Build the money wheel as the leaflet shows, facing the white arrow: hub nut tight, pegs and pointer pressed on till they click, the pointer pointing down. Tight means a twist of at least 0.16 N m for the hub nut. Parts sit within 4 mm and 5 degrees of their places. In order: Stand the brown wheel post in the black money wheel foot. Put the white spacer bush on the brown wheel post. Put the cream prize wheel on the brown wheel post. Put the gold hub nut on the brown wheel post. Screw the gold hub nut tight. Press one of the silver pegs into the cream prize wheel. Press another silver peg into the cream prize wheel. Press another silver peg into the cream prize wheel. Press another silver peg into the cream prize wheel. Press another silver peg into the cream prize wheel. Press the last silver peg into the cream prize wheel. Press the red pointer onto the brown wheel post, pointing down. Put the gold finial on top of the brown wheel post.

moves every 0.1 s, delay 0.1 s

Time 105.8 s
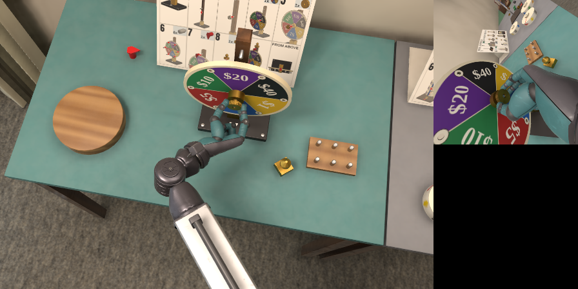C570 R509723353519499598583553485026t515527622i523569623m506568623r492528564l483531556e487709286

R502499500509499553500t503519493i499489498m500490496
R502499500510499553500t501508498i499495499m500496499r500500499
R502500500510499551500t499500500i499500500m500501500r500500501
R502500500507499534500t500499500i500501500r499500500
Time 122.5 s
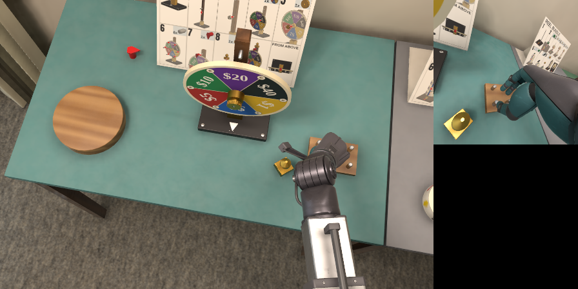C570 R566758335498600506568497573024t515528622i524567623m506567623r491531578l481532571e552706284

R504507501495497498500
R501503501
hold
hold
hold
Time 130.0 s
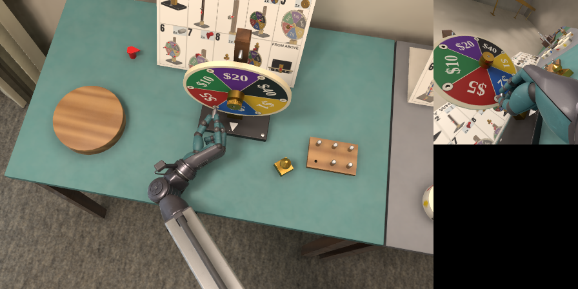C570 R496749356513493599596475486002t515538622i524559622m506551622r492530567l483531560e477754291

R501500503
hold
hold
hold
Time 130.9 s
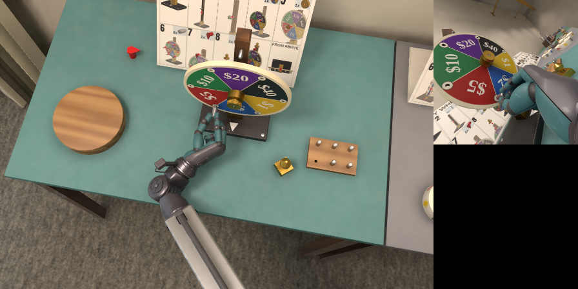C570 R496749357513493599596475486001t515539621i524560622m507551622r492529566l483531558e477754292

R502500507499501500500
R502500507t502514494i498490497m499497499
R502501507t503516494i498489497m499496499
R503501507t503517493i498488496m499496498
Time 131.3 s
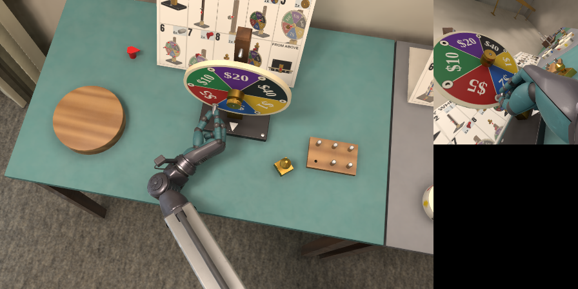C570 R497749359513494599595474485000t515540621i524559622m506550622r492529564l483531557e477753294

R503501507i498487496
Rt504515494i497486496
Rt504513494i497487496m500494496
hold
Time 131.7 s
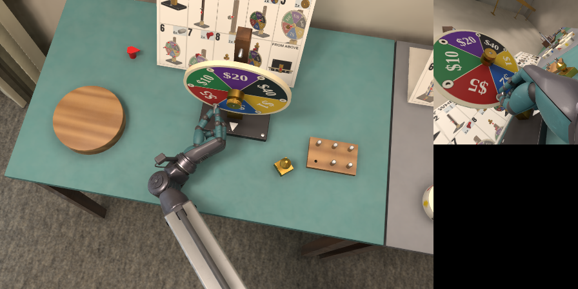C570 R497749360513494599595474485000t514542621i524560622m505549622r492529564l483531557e477753295

Ri498489497
hold
R500501502499502500500t503515494i497488497
R498501500500507500500
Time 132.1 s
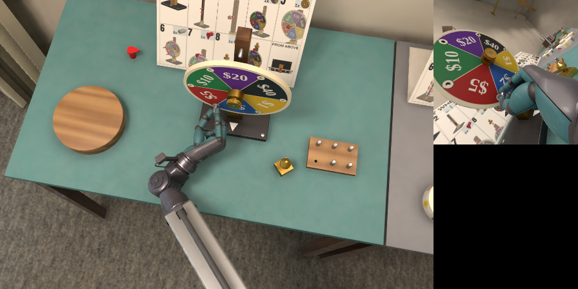C570 R497749360514493599595474485000t515541621i524559622m506548621r492529564l483531557e477753295

R497501499500508500500
hold
Rt501508497i499494499m499497499
R501501500t500500499i501500500m499500500r500500501l500500501
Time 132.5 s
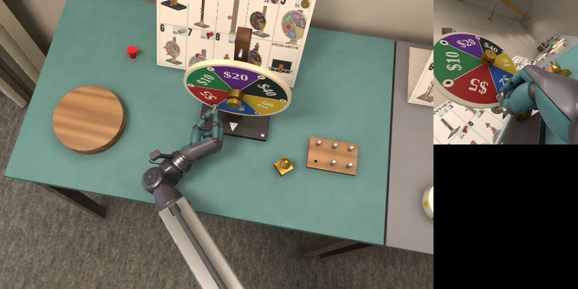C570 R496749359522494597594474478000t515540621i524560622m506547621r492529564l483531557e473753297

R501501499t500499500i500501500m500501500r500500501l500500501
R501500500r500500499l501500500
Rt500499500i499500500m501502500r500500499l500500499
Rt500499500i499501500
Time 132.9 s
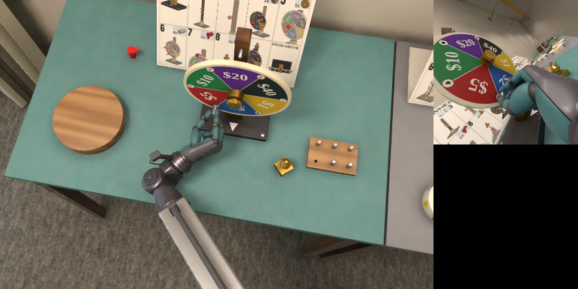C570 R496749359522494597594474478001t515539621i524562623m506548621r492529565l483531558e473754297

Rt500495500i500505500m501507500r500500501l500500501
Rt500491501i499508500m501516502r500499505l500500506
Rt500491501i500507500m500519501r499499506l501499507
Ri500504500m499511501r499502508l500500505
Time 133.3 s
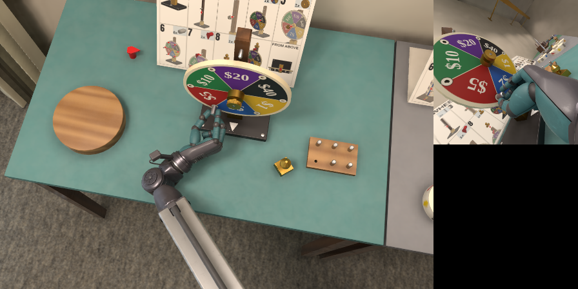C570 R496749359522494597594474478012t515534621i524567623m507556621r493529566l482531559e473753297

Ri500499499r499502506l501500505
R501500499i500497499r499502505l500500505
R500501488l500501503
R499501477498500500500r500501503l500501503
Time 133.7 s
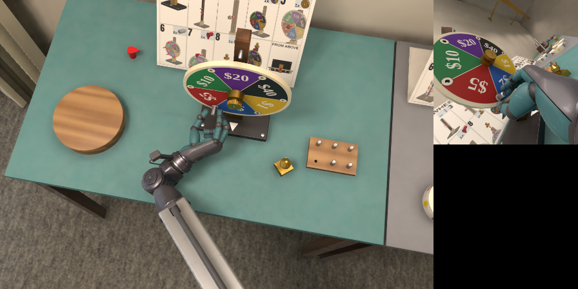C570 R496749359522494597594474478024t515529622i524568623m506567622r491530575l483530566e473753297

R502499478492499499500
R507498485485497498500l500501502
R511497490482497498500l500501502
R515497492482497498500
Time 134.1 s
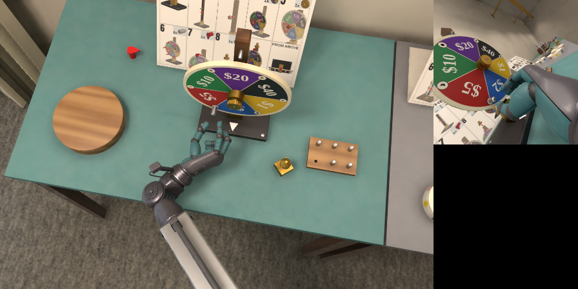C570 R497750350519505598594470483024t515528622i524567623m506567622r491531578l482531569e476749286

R519496495482496498500
R522496497482496498500
R526498498482496498500
R528498499482495498500
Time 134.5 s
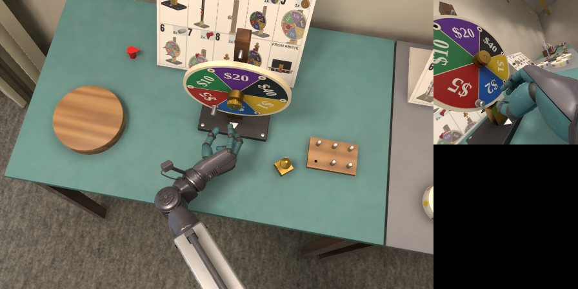C570 R504749347515531594593464498024t515528622i524567623m506567622r491532578l482532570e486738280

R530498499482495498500
R532499498482495498500
R532499499482495499500
R532499500483495498500
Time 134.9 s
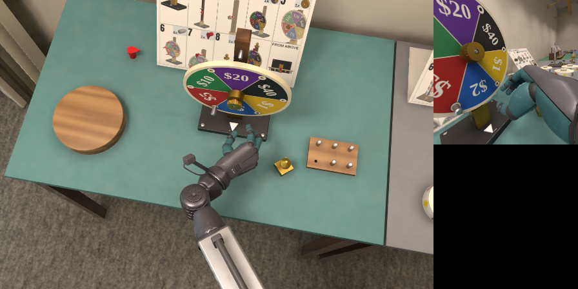C570 R517750346509556583591462515024t515528622i524567623m506567622r491532578l482532570e500728277

R535500501483494498500
R537502501482493498500
R537501501483493498500
R538502500483493497500
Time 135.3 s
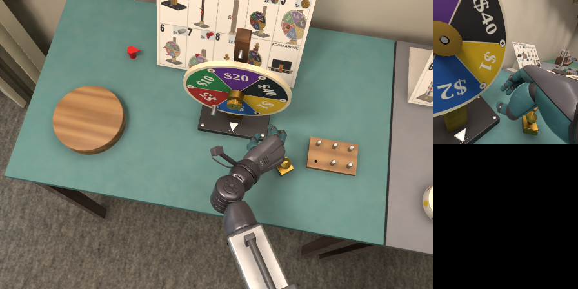C570 R532750346504575566588466533024t515528622i524567623m506567622r491532578l482532570e516719278

R537502501483493497500
R537502502483493498500
R536502502483492498500
R534504502483492498500
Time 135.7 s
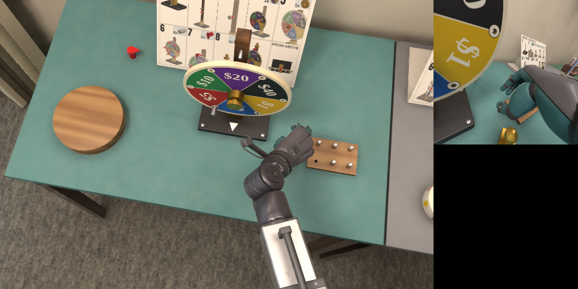C570 R548752345502590545582473551024t515528622i524567623m506567622r491532578l482532570e532711282

R532507505483492498500
R530510507484491498500
R526513506484491499500
R521514504485491499500
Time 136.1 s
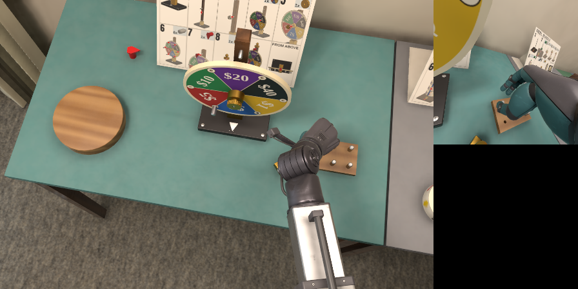C570 R562755346500598521574486566024t515528622i524567623m506567622r491532578l482532570e547707291

R516513502488493499500
R511510501491495500500
R505505501495497500500
hold
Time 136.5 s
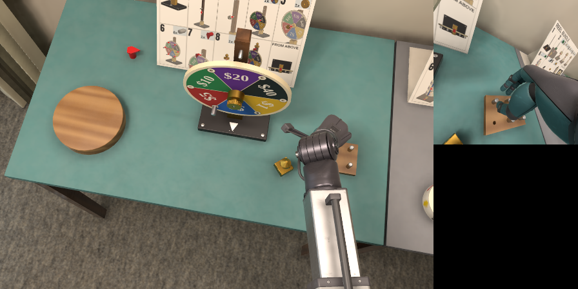C570 R569761347500600502566499575024t515528622i524567623m506567622r491532578l482532570e555708298

R501500500
hold
hold
hold
R500511500499500500500t500503500i500498500m500498500
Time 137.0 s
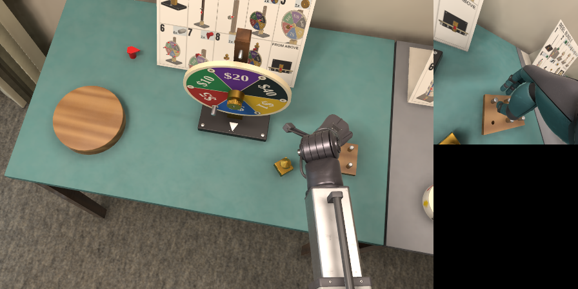C570 R570761347500600501565500576024t515528622i524567623m506567622r491532578l482532570e555708298

R500521499t500505500i500497500m500496500
R500522500i500496500
R500517501t500504500i500496500m500496500
R500510501t500504500i500496500m500496501
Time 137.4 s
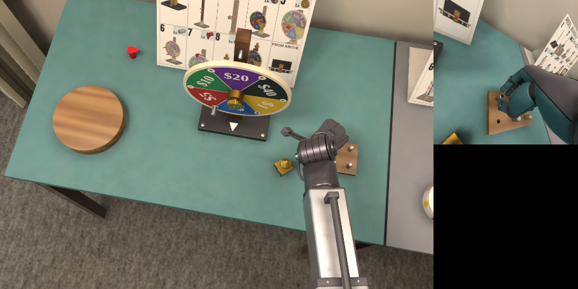C570 R570769346500600500565500576016t515533622i524564623m506564622r491532578l482532570e555714299

R501503501t500504500i500496499
Rt500504500i500496499m500496500
Rt500504500m500494500
R500500500t500504500i500500501m500494500
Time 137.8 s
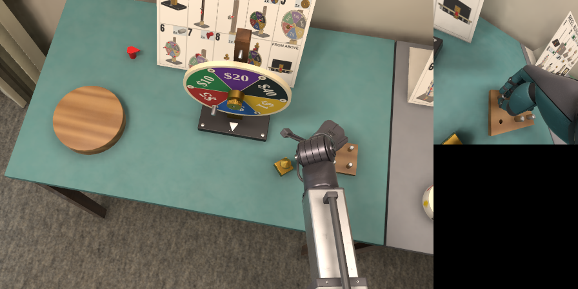C570 R570771346500600500565500576007t515537622i524559622m506559623r491532578l482532570e555716299

Rt500499500m500500499
Rm500501499
Ri500497499
Ri500495499
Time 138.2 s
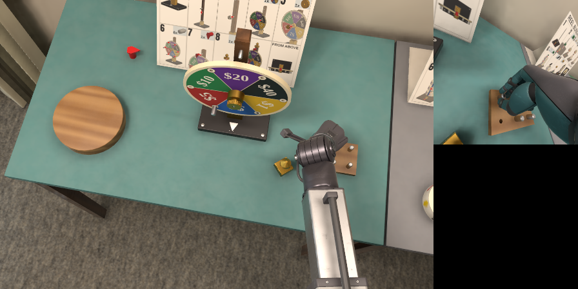C570 R570771346500600500565500576008t515536622i524559622m506559623r491532578l482532570e555716299

Ri500497500
Rt500505498i500505501m500498499r500500499
Rt500508498i499504501m500497499r500499496l501500498
Rt500506498l501500497
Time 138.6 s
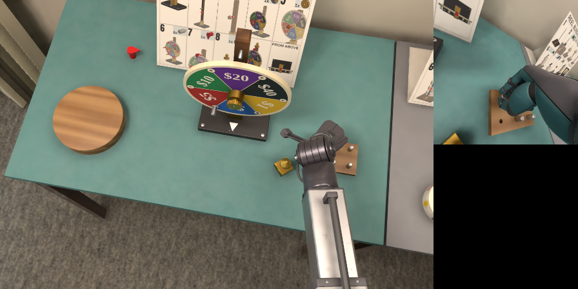C570 R570771346500600500565500576007t515537622i524560622m506558623r491532578l482532570e555716299

Rt500504499i500499500m500496499r500499496l501499497
Rr500499496l501500497
Rt500504499i500497499m500495498r500499496l501500497
R500498501t500505498r500499496l501500497
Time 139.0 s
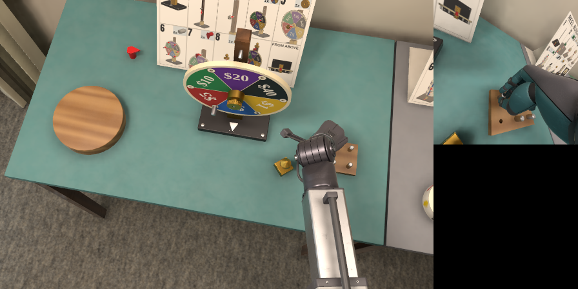C570 R570771346500600500565500576005t516539622i524561623m506557623r492530574l483531565e555716299

R500489500r500499496l501500497
R500478499501500500500t500506498r500499496
R498471499504503500500r500499496l501500498
R494470498508505500500
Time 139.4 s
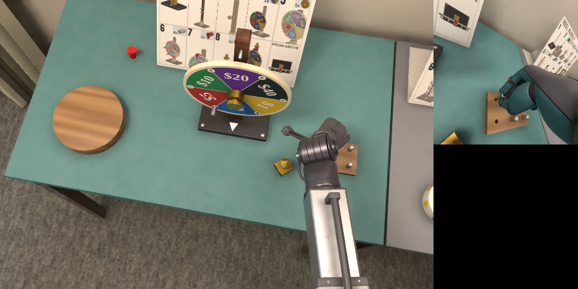C570 R570764346500600502566499576005t516539621i524560622m506557623r492529570l483531561e555712298

R490476498513507500500
R487484497515509501500r500501498
R483489498516509501500t500506498i499497500m500495498r500500497
R480491498517509501500i499498500l500500499
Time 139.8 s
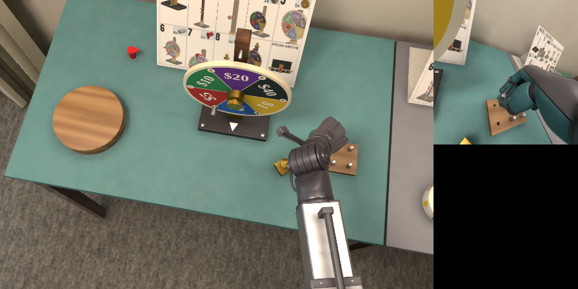C570 R565754346500598521574486566005t516539622i524560622m506557623r492529568l483531560e549706291

R478492498517509502500i499497500r500500497
R476492497517508502500t500507497l501500499
R475493497517507502500t500506498m499496498r500500497l501500499
R474495497517508503500t499505498i500499499r499501498l501500500
